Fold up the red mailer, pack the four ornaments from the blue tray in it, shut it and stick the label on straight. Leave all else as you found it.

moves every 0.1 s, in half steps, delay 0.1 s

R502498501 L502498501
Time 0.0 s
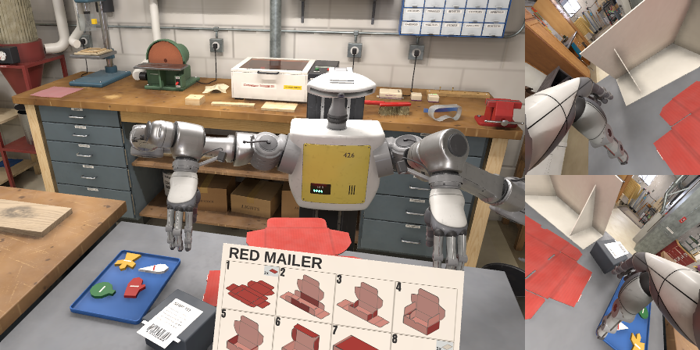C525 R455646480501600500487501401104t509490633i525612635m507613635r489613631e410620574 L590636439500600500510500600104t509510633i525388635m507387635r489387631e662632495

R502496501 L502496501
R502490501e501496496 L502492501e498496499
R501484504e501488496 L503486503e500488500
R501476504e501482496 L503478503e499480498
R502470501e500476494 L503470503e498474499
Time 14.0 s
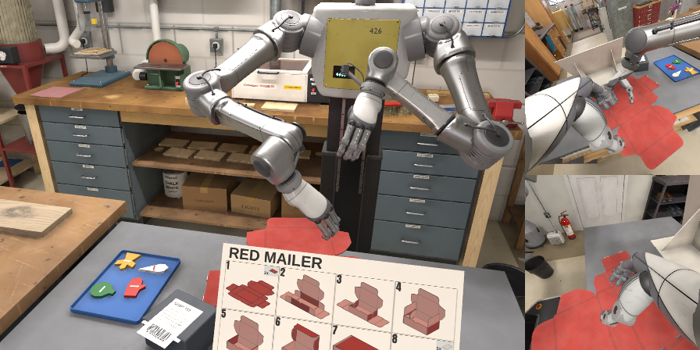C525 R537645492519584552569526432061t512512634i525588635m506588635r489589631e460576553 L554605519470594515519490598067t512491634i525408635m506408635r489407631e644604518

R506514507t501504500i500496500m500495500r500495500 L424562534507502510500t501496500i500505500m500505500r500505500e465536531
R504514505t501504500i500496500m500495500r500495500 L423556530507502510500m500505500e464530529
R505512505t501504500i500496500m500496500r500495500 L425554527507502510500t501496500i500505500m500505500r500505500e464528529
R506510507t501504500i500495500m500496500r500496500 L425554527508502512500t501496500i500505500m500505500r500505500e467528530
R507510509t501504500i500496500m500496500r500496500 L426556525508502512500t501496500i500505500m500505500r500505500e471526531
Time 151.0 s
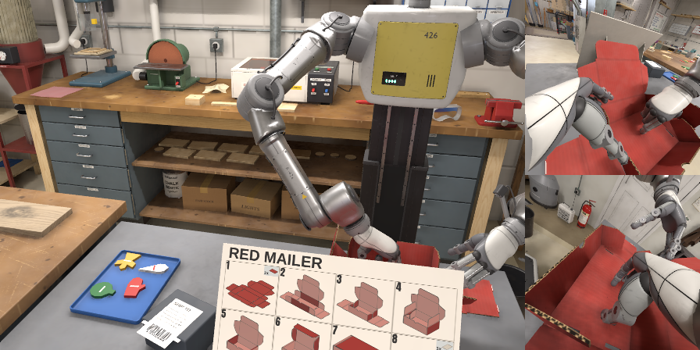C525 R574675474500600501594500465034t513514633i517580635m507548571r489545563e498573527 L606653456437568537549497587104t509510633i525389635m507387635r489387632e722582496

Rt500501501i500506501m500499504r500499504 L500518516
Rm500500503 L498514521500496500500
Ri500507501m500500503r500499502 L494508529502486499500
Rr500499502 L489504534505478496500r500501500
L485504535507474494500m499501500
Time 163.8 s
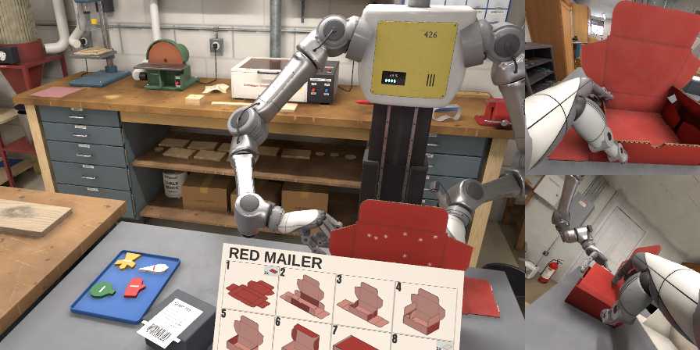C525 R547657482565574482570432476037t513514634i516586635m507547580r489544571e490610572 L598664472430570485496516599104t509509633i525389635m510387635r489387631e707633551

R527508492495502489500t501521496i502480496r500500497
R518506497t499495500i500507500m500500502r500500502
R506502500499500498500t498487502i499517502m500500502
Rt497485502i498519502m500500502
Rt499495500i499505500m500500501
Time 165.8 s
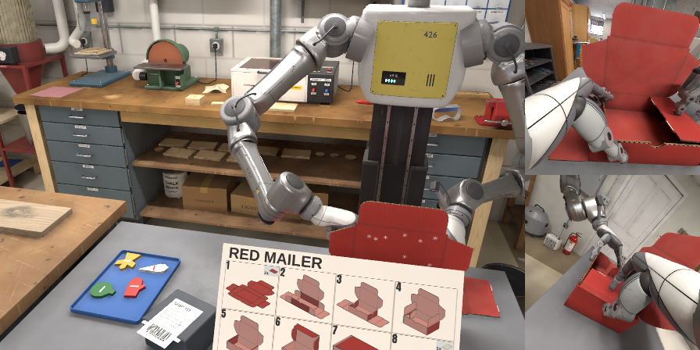C525 R558660479533594491589465470019t514524634i517572635m507547572r489544564e484597562 L598664472430570485496516599104t509509633i525389635m509387635r489387631e707633551

Ri500503501m500500503r500500502
Rt500501500m500500503r500499503
Rt500499500i500504500m499500507r500499506 Lr510497499
Rt499495500i499508500r500499506
Rt499495500i499508500m500500502
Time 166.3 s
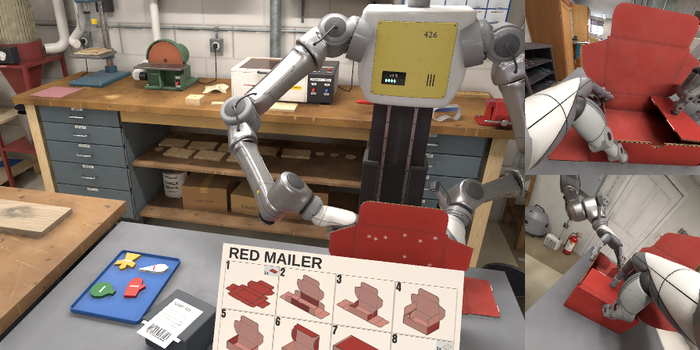C525 R559660479533594491589465470024t514522634i517577636m507547576r489544567e484597562 L598664472430570485496516599104t509509633i525389635m509387635r489387631e707633551

Rt500499500i500501500m500500502
R502502501504500507500t500502500m500500501
R503508503508500523500i500499500
R502514501509500531500t501504500i500497500
R502518501509500531500 Lm484520500
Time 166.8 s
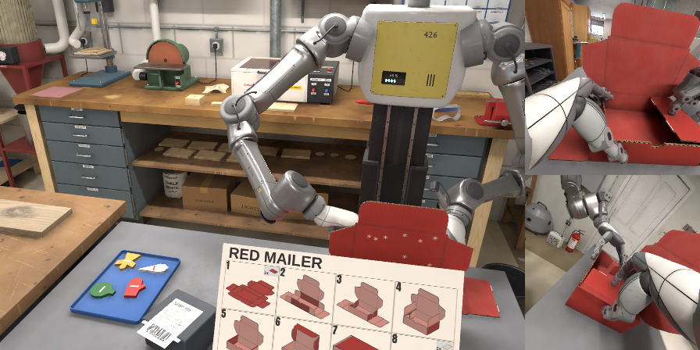C525 R559661479526596493591473469029t514520634i516583635m507547580r489543571e483594559 L598664472430570485495516599104t509509633i525389635m509387635r489387632e707633551

R502520501508500527500t501511498i501488498m500500498r500500498
R502520499506500523500t502521495i503477495m500500496r500500497
R502522499508500521500t501516496i502481496r500500497
R501524502507500519500t500509498i501490498m500500497r500500497
R502520501504500513500t500512498i500492499m500500497r500500497
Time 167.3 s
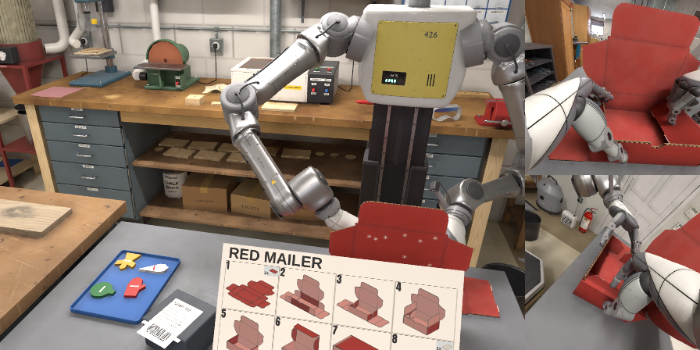C525 R558666480503600500595498468014t515530633i517572634m507547576r489543569e485584547 L598663472430570485495516599104t509509633i525389635m509387635r489387632e707633551

R502510501t500512498i501493499m500500497r500501497
Rt500513497i501493499
Rt500514497i501492498m500501498r500501498 Lr510497498
Rt500514497i501491498m500501498r500501498
Rt499508499i500497500m500501497r500501497
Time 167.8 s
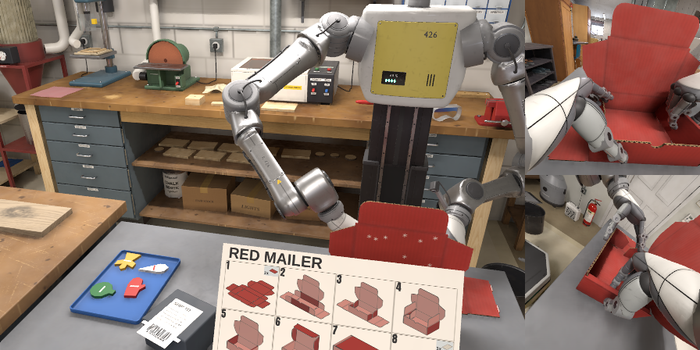C525 R557669480496600502595504468007t516534632i518566633m507547572r489544565e486582545 L598663472431570485495516599104t509509633i525389635m509387635r489387632e707633551

Rt499504500i499501501m500501497
Rt499502500i499503501r500501498
Rt499501500i499504501
Rt499500500i500503501m500499502r500500501
Rt499500499i500502500m500499503r500499503
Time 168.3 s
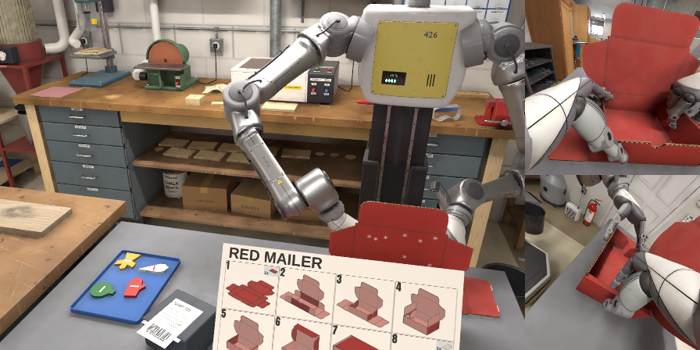C525 R558669480496600502595504468010t516532634i517568634m507549568r489546561e486582544 L598664472430570485495516599104t509509633i525389635m509387635r489387631e707633551

R504504501501498504500t499504499i500499500m500499504r500499503
R502510501505494517500t500509497i501494498m500500502
R502514501507492525500t501517495i502486496 L497510505
R500510500505496517500t501525491i503478492m500501499r500500499 L497506505
Rt501526490i503478492m500501498r500501498 L495502505
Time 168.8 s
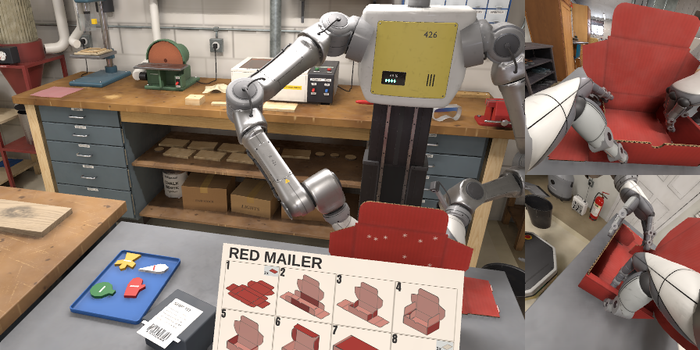C525 R557671480488599504595512471009t516533633i517569634m507547572r489545564e489578539 L598663472430570485495516599104t509509633i525389635m509387635r489387631e707633551

R497506503t502527490i504478492m500501497r500501497 L493500504r510498499
R495504505t502528489 L493500504
R495500505500500494500t502528489m500500498 L495502505r512499499
R495496505499500490500t502527489i503477491 L495502505r513499499
Rt501526490r500501499
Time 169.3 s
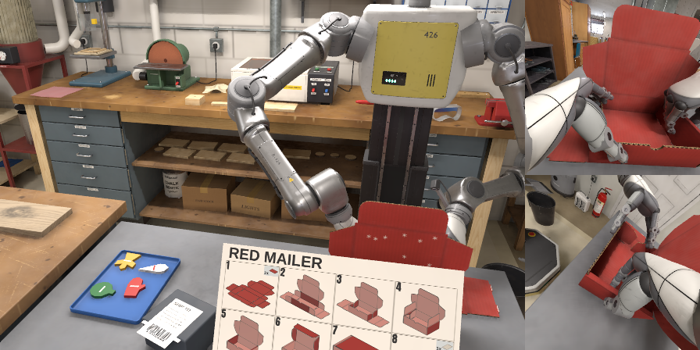C525 R557671480485599505595516472006t516536633i519567634m507549568r489546561e489578539 L598662472430570486495515599104t509509633i525389635m505388635r486386631e707633550

Rt502525490i502476490 Lm490517501r514500499
Rt502525490 Lr515501499
Rt502525490 Lr515502499
Rt502525490 Lm491515501r515503499
Rt502525489 Lm491514500
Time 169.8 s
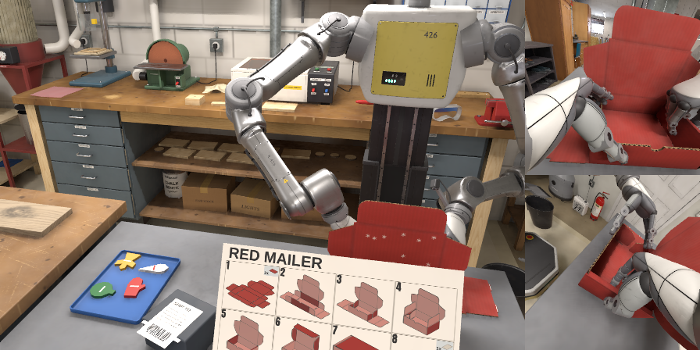C525 R556671480488599504595513471006t516536633i520567634m507549568r489547560e487579540 L598662472430570486495515599104t509510632i525389635m504390636r487384631e707633550

R502498499499498498500t502525489 Lm491513500r515504500
R502496499497498490500t502525490 Lr515505500
R500496500496498485500t502525490 Lm492512500r515506501
R500496500495500483500t502526489 L495506505
R500494500495500481500t502526489 Lm492511501r515507501
R500494500495498481500t503526490 Lm492510500r514508500
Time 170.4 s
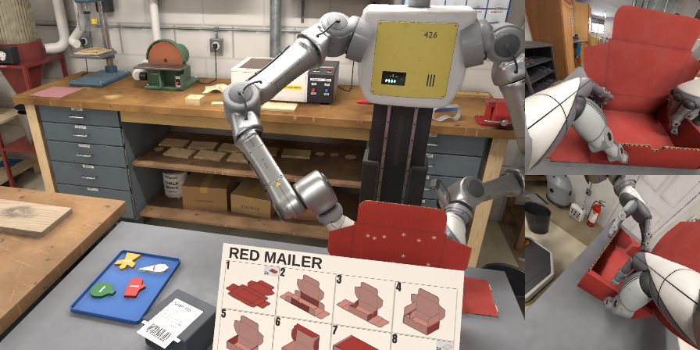C525 R556670480497600502596503471005t516536633i520566634m507549568r489547560e486583545 L598662472430570486495515599104t509510632i525389635m505390636r488384631e707633550

R499494502495498481500t503526490
R498494501495500481500t503526489i501479491 Lm492509500r514509500
R500494500495500483500t503526489 Lr514510501
Rt503526489 Lm492508500
R502496499t503526489 Lm492507500r513511501
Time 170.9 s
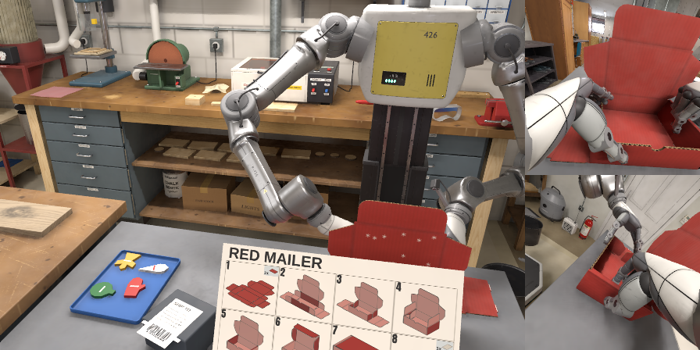C525 R556669480513599498595487472004t516536633i519565634m507549568r489547560e485591554 L598662472430570486495514599104t509510632i525389635m506390636r489384630e707633550

Rt503526489 Lr513512502
Rt503526489 Lr512512502
Rt503526489 Lm491506501r512513502
Rt504526489
R504496499501500502500t503521492i501484493 Lm491505500r511514502
R508498498504500515500t502515495i500489496 Lr511515502
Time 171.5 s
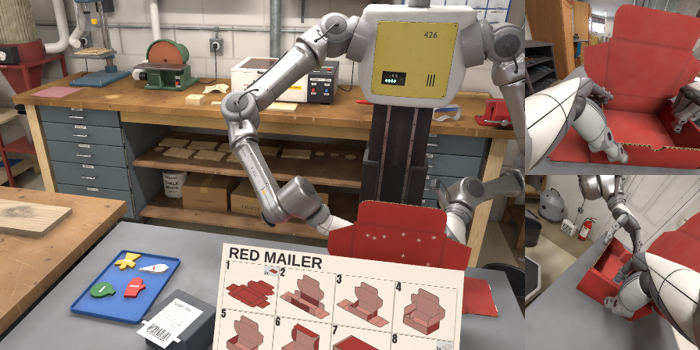C525 R556670481514599498595486472004t516537633i519565634m507549567r489547560e485592554 L598662472430570486495514599104t509510632i525389635m506390636r489384631e707633550

R510500499506500528500t502511497i500493498 Lm491504500
R510500499507500533500t502509498i500496499 Lr511516502
R510502499510500535500t501507498i499498499 Lm491503500
R508504498510500535500t502507498i499500500 Lr510517502
R506508498509500533500t502507498i499501500 Lm491502500
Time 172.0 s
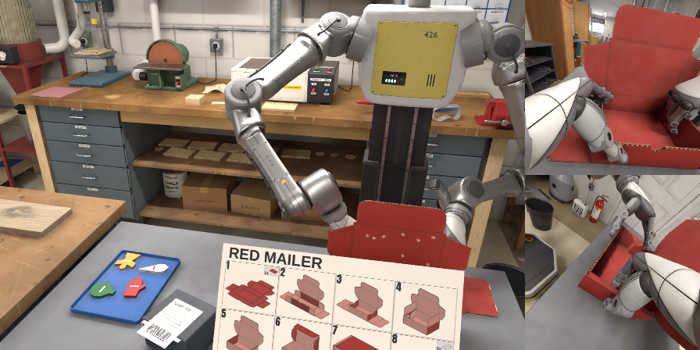C525 R557670481487599505595514472007t516534634i517565633m507549567r489547560e487579541 L598662472430570486495514599104t509510632i525389635m506390636r489384631e707633550

R504512501506500523500t502506498i500501500 Lr510518502
R502516501504500515500 Lm491501499
R501520502t502506499i500500501 Lr509519502
R499518502t502506499 Lm491500499
Rt502506499i500499500m500500501r500499501 Lr509520503
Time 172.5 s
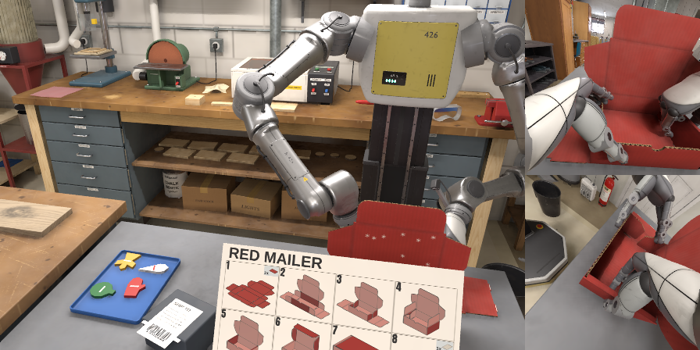C525 R557673480472596509592529472010t516532633i517568634m507549568r489547560e494573531 L598662472430570486495514599104t509510632i525389635m506390635r489384630e707633550

hold
R497508503 Lm491499500r509521503
hold
Rt502513497i501494499m500500502r500500501 Lm491498499r508522503
Rt503522493i502485496
Rt504531488i504476492m500500501 Lm491497499r508523503
Rt504530488m500500499r500500499
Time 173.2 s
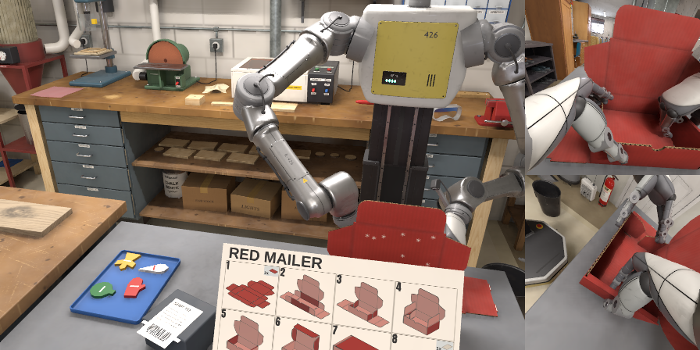C525 R557674480472596509592529473010t516533634i517568634m507548570r489546562e494574531 L598662472430570486495514599104t509510632i525389635m506389635r489384630e707633550

R499506502500500500500t504530488 Lr508524503
R501502504499500496500t503529488m500500499 Lm491496499
R503500503498500492500t504529488i502489496 Lr507524503
R501498504497500488500t504529488r500500499 Lr507525503
R501498504496500487500t504530487m500500499
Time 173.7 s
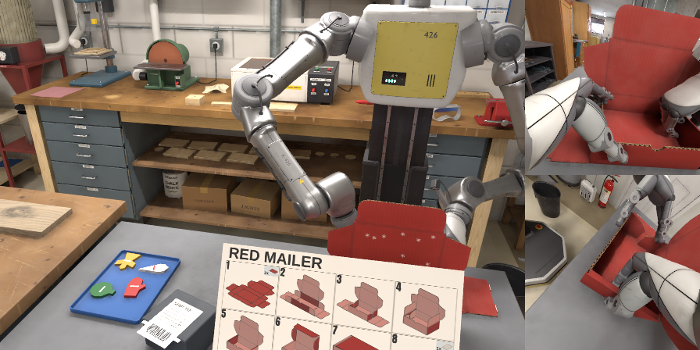C525 R556674481475596508593527473000t516537633i519557632m507548569r489547561e493575533 L598662472430570486495515599104t509510632i525389635m506389636r489385631e707633550

R501498502496502487500t504530487 Lm491495498r507525503
R499498502497502488500t503528488 Lr507526503
R499500502497502490500t503528488i501491495 Lm491494498
R501500502t504529488
Rt504529488i501492496
